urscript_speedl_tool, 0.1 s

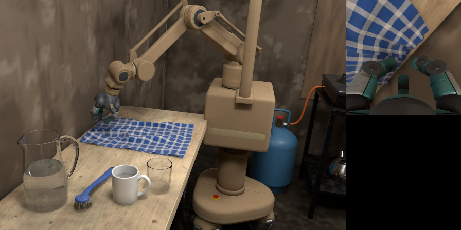R -284 500 1291, -38 92 9, -91 -39 11, 31, tips 0 -24 120, 23 14 120, -24 14 120. Camera 592, 1 35 94, 100 -4 0

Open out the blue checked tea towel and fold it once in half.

speedl(in_tool([-0.222, 0.028, 0.019, 0.16, 0.07, 0.20]), a=5)
rq_move(222)
set_thumb([0.000, 0.024, -0.009])
set_index([0.014, 0.005, -0.007])
set_middle([-0.015, 0.005, -0.008])
